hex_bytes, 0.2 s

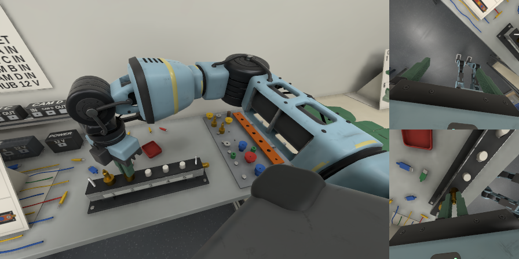R -181 341 238, 0 100 0, 89 0 -45, 12. L -399 150 -60, 0 100 0, 77 0 64, 110. Base. Head -40 40. Camera 441, 0 64 77, 100 0 0

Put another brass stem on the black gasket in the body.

7FF7FF8067F5808800CDE800800800800800800000800800800800800
